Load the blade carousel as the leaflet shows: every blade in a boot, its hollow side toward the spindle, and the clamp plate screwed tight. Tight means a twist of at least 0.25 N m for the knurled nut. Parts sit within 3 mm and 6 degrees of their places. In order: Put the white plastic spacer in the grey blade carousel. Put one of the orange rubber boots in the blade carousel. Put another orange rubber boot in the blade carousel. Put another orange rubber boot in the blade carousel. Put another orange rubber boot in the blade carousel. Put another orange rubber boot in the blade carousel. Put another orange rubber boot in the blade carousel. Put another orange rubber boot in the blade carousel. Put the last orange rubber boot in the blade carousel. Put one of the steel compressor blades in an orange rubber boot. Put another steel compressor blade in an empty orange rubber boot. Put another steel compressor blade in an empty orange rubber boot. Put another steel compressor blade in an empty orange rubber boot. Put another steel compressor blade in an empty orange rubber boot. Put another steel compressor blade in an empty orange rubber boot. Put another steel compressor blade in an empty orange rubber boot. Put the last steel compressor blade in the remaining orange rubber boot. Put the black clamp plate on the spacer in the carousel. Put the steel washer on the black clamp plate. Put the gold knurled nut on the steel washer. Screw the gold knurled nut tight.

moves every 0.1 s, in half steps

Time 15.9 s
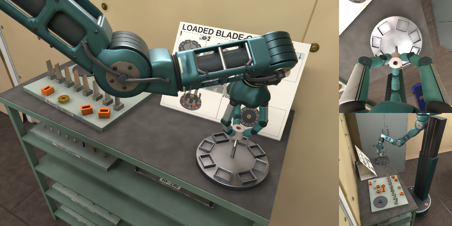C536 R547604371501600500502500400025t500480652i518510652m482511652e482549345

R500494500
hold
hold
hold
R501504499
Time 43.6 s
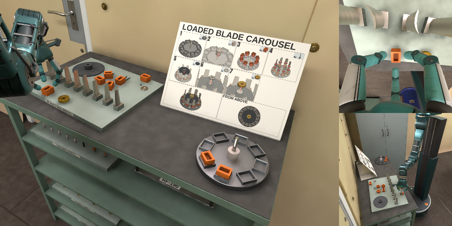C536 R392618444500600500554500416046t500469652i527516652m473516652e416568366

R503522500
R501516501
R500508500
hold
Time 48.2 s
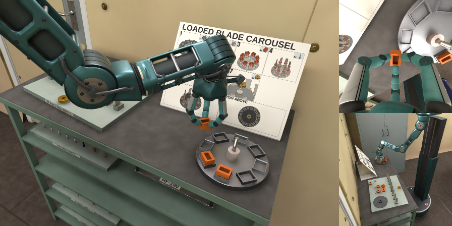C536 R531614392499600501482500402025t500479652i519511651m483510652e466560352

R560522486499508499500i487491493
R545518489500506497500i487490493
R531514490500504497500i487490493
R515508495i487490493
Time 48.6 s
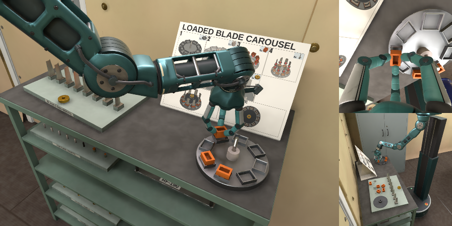C536 R541618389499600500477500403025t500479652i519511651m483510651e474554353

Ri487490493
Ri487490493
Ri487490493
Ri487490493
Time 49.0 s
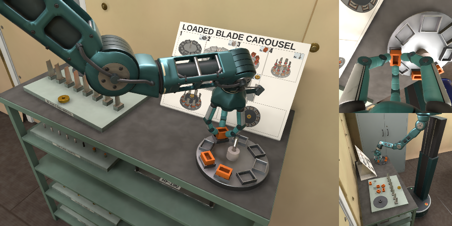C536 R542619389500600500477500403025t500479652i519511651m483510651e475554353

R500500500503496500500i487490493
R499502499504494498500i487490493
R499506499503494500500i487490493
R499510499i487490493
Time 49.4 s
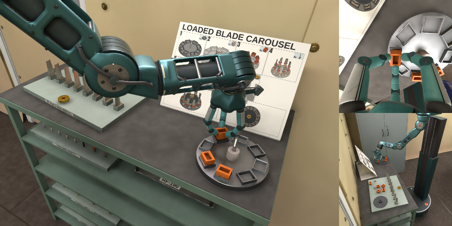C536 R541620388500600502480502402025t500479652i519511651m483510651e475554352

R500512500i487490493
R500512500i487490493
R501512501i487489493m512492494
R501510499i487489493m512492494
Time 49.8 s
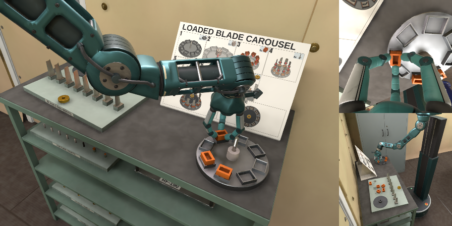C536 R542622389500600502481502402025t500479652i519511651m483510651e476553352

Ri487489493m512492494
Ri487489493
R500504500i487489493m512492494
Rt500512494i488489493
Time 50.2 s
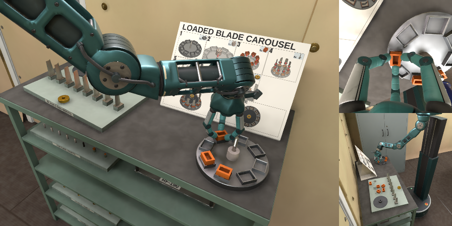C536 R542622389500600502481502402025t500479652i519511651m483510651e476553352

R500500500i488489493m512492494
Ri488489493m512492494
Ri488489493m512492494
Ri488489493m512492494
Ri488489493m512492494
Ri488489493m512492494
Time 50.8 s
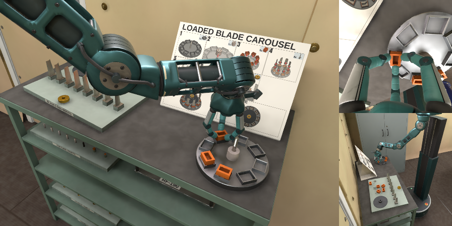C536 R542622389500600502481502402025t500479652i519511651m483510652e476553352

Ri488489493m512492494
Ri488489493m512492494
Rt500510496i490491495m510493495
R501500501t500504498i496496498m504497498
Rt500499500i501500500m499500500
Rt500499500
R501498501t500498500i501501500m499501500
R501496501t500498500i502501500m498501500
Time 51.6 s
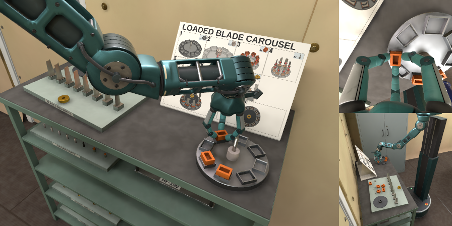C536 R542622389500600502481502402030t500477652i521512652m481511652e476553352

R501494501t500495500i505503500m494503500
R501486501t500493500i507504500m491505500
R499476501i505503500m493504500
R489466512i502501501
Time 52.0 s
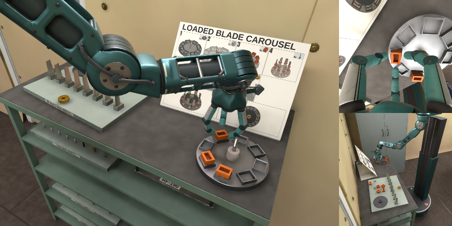C536 R542619389500600502481502402044t500470652i527515652m474515652e476553352

R480462525500498500500
R470456540499494499500
R460454548499492499500
R451452558500490497500t500499501
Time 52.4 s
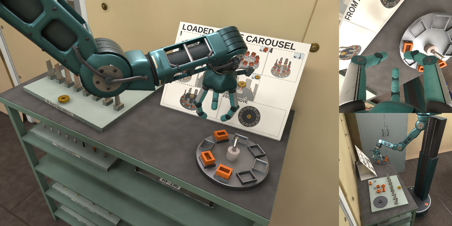C536 R535608398502600502485502401045t500469652i527516653m473516652e471556355

R445452566500490497500
R435448576499490499500
R427444585499488499500
R425448588500488497500
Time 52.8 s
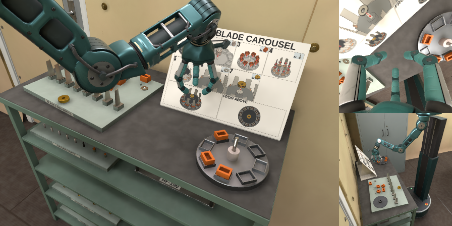C536 R522598413504600501492501400046t500468653i527515653m473516652e464558362

R423456587500490497500
R422458588500492497500
R423458590500492497500
R425462588500492497500
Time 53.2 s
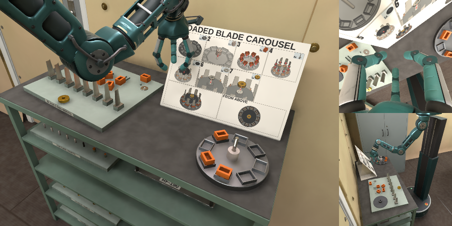C536 R504588434507600501500501400046t500468653i527515653m473516652e458558371

R426470584500494497500
R430482582
R433494579500498500500
R438504576501500501500
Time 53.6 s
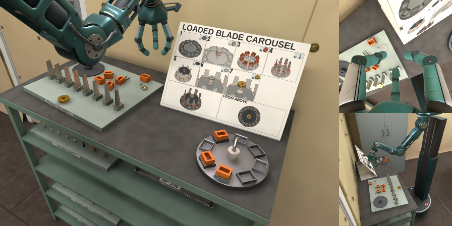C536 R488585452508600501502500400046t500468653i527515653m473516652e453554381

R445512571
R458524569502504504500
R469536569500506506500
R481542561500506506500
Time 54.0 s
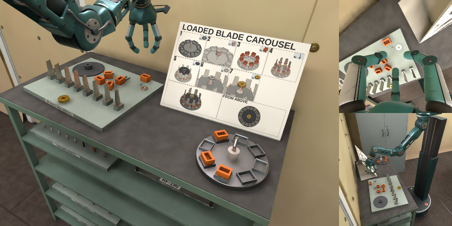C536 R480591466504600500499500400046t500468653i527515653m473516652e449550390

R490544550502506507500
R498540538502506507500
R500534527500506506500
R501520514
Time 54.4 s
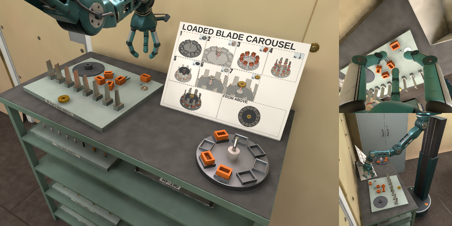C536 R479598474500600499495499400046t500468653i527515653m473516652e450543396

hold
R500500500
hold
hold
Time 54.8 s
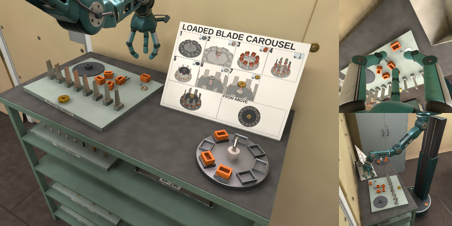C536 R479599474500600500495500400046t500468653i527515653m473516652e450543397

R501510499e499510499
R501526499e500526500
R500540500e500540500
R501548501e500544500
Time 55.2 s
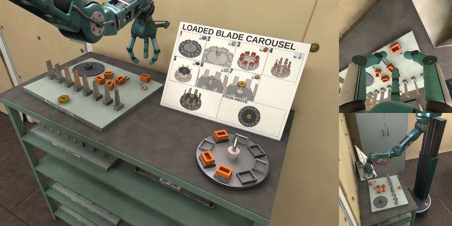C536 R479606474500600500494500400046t500468653i527515653m473516652e450548396

R501550501e500544500
R500544500e500544500
R500528500e499540499
hold
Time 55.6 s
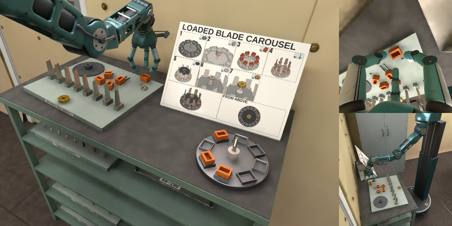C536 R479614474500600500495500400046t500468653i527515653m473516652e450557397

R500500500
hold
hold
hold
R501512501500502500500
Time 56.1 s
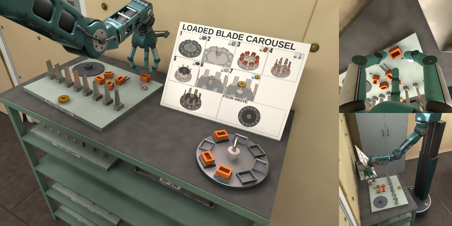C536 R479614474500600500495500400046t500468653i527515653m473516652e450557397

R503524500
R503532500
R501534501
R499528501
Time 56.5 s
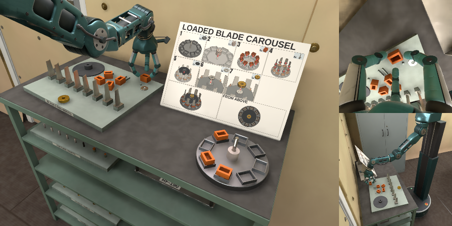C536 R479620474500600500494500400046t500468653i527515653m473516652e451557397

R499520501
R500512500
hold
hold
Rt500504500i497499500m501499501
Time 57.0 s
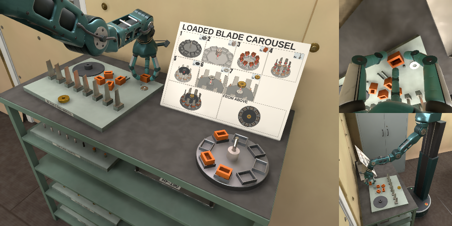C536 R479623474500600500494500400046t500468653i527515653m473516652e451556397

Rt500506500i495497500m503498501
Rt500506500
Rt500506500i495497500m505497500
Rt500506500i495497500m505497500
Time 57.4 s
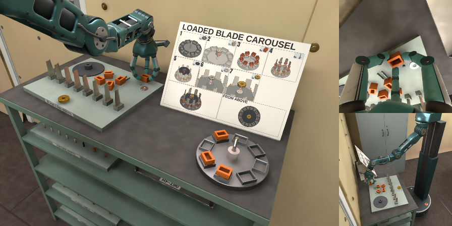C536 R479623474500600500494500400036t500475653i522513653m475514653e451556397

Rt500506500i495497500m505497500
Rt500506500i495497500m505497500
Rt500503499i497498499m503498499
Rt500506497i492495496m509495496
Rt500510495i487492493m514492493
Rt500513494i485491492m516491492
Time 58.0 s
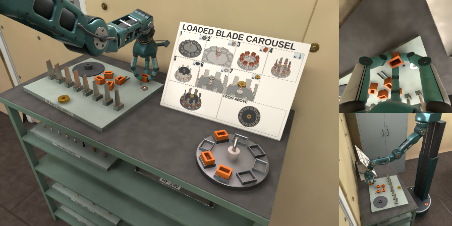C536 R479623474500600500494500400027t500480653i518511653m479512653e451556397

R500494500
R499486499i485492492m516491492
R493476486500498497500t500512494
R488470471502496494500
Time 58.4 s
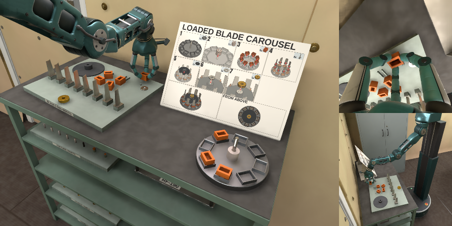C536 R479621474500600500494500400026t500480652i518510652m480512652e450558396

R484464454504494493500t500513494i485491492m516490491
R482458442501494493500
R490456433501494493500
R501460429501494493500
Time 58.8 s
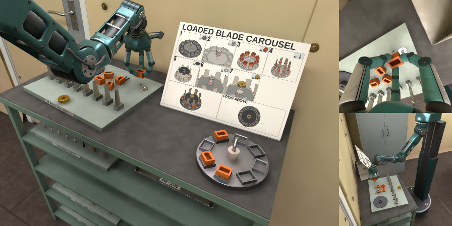C536 R476611462507600503499503400025t500480652i518510652m480512652e445570384

R514466424502496494500
R525470421501498496500
R545474419500500497500
R563480420499504499500
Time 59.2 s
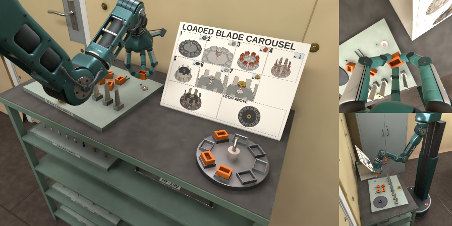C536 R481604445511599505501505400025t500480652i518510652m480512652e445577373

R577484422499508501500
R586488421500512503500
R596494422500514503500
R600502423499516504500
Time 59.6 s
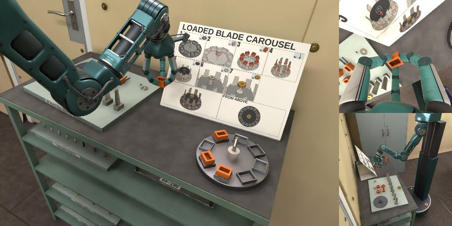C536 R499602428509599505493506400025t500480652i518510652m480512652e452577366

R603506426499518504500
R603510428499520504500
R602510430499524504500
R598512429499526504500
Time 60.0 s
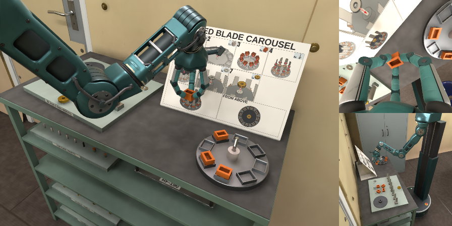C536 R522604412506600503477505403025t500480652i517510652m480512652e463574362

R592516432500526503500
R591520433500526503500
R587522435499526501500
R583524437499526501500
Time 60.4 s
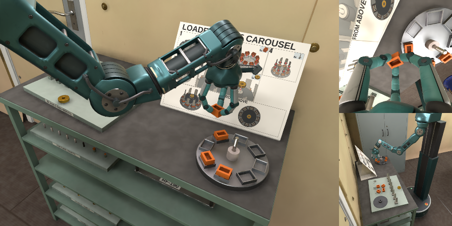C536 R541608398503600502459503409025t500480652i517510652m480512652e473569357

R576526441499526501500
R567526445499524501500
R559526448499524501500
R552524453499522501500
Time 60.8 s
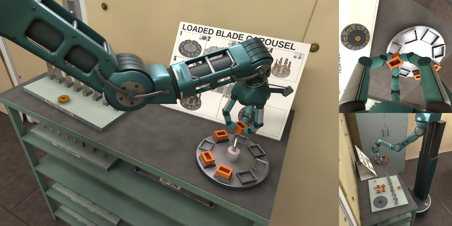C536 R555613387501600501444502417025t500480652i517510652m480512652e482562353

R541522459499520501500
R532518464499516499500
R524516473499512499500
R517512481500510500500
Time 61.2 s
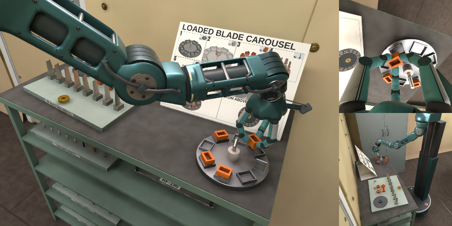C536 R564618377500600500433500426025t500480652i517510652m480512652e488557351

R508506491m516490492
R501502499
Ri486492493m515490492
Rm515490492
Rm515489492
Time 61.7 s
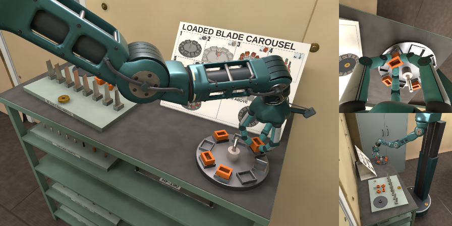C536 R565619376500600500431500428025t500480652i517510652m480512652e489556350

R500500500m515489492
R501502499499500499500m515489492
R507504495500502497500m515489492
R507508495m515489492
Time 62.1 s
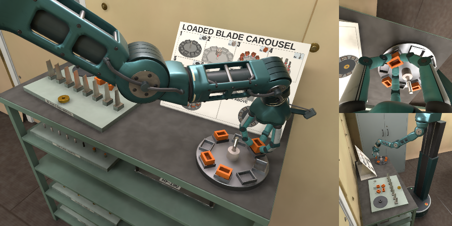C536 R566620376501600500430501428025t500480652i517510652m480512652e489556350

R505510497m515489492
R501510499m515489492
R501510499m515489492
R501512499m515489492
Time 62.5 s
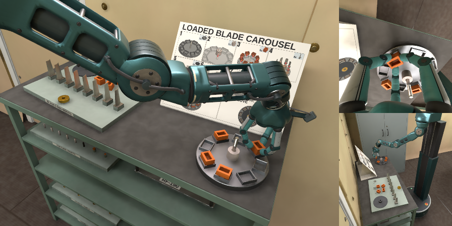C536 R566622375501600500430501428025t500480652i517510652m480512652e490554350

R503512500t500511495i488493494m514490493
R501508501i489493494m513490493
R500504500t500509496i491495496m510492495
Rt500510495i489494495m512491494
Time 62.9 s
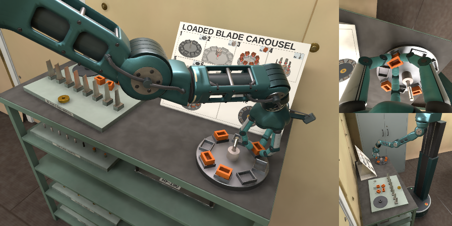C536 R566623375501600500430501428025t500480652i517510652m480512652e490554350

Rt500512495i488493494m513490493
R501502501t500513494i486492493m515489492
Rm515489492
Rm515489492
Rm515489492
Rm515489492
Rt500507497i492496496m508493496
R500502500t500501500i499500500m501499500
Rt500499500i501500500m499500500
Rt500498500i501501500m499501500
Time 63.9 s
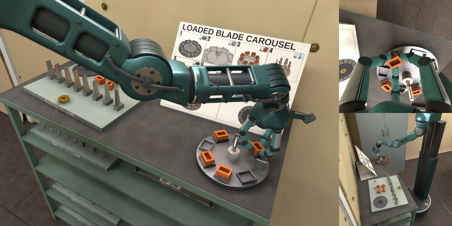C536 R566623375501600500430501428028t500479653i518511652m479512652e490554350

R500500500i502501500m498501500
R500496500t500498500i502501500m498501500
R499490499t500491500i508504500m493504500
R497482497m493504500
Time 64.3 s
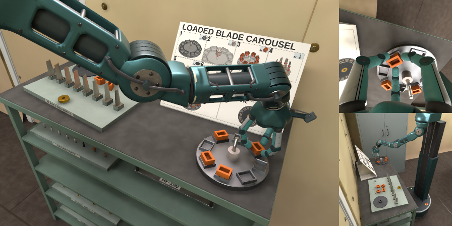C536 R566621375501600500430501428038t500473652i522513652m475515652e489555350

R490474502m495503500
R481468513500494500500m499500500
R463470526500488500500
R447472539499484501500
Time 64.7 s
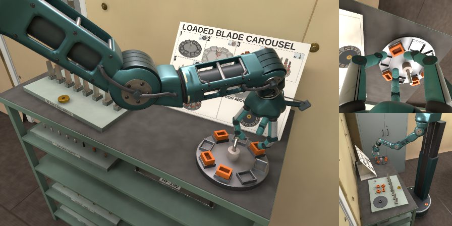C536 R561615379501600500435501424046t500469652i526515652m472516652e485560350

R434476548499480501500
R421478556499474501500i501500500
R409484564499470501500
R404490573499468501500
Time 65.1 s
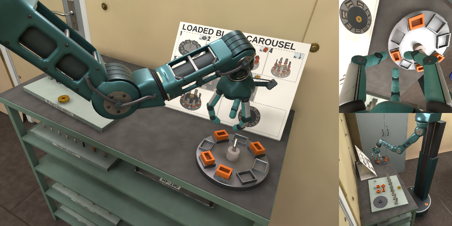C536 R543611391502600499451500413046t500469652i527516652m472516652e475568354

R400494577500464503500
R394492577500462503500
R390492576500460503500
R390496576500458503500
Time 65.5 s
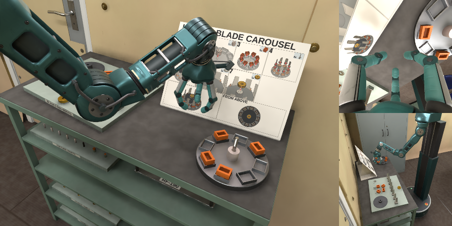C536 R520609408501600500478500402046t500469652i527516652m472516652e463574359

R393498576500456503500
R397502574501456501500
R397504574501456501500
R397504574500456503500
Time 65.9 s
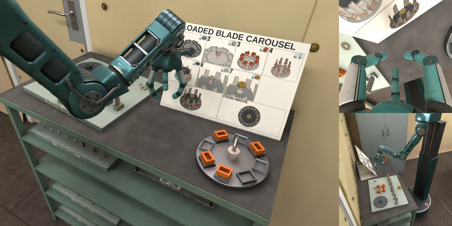C536 R497609424501600500511500401046t500469652i527516652m472516652e454577364

R394502577500454503500
R397504580500456500500
R399506579500458500500
R400508574500458503500
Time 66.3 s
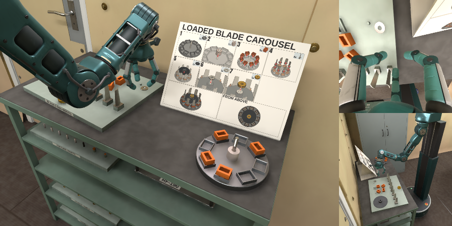C536 R475611440501600499542499409046t500469652i527516652m472516652e448576372

R401508573501460501500
R400508574501464501500
R401506570501466501500
R407508560501468501500
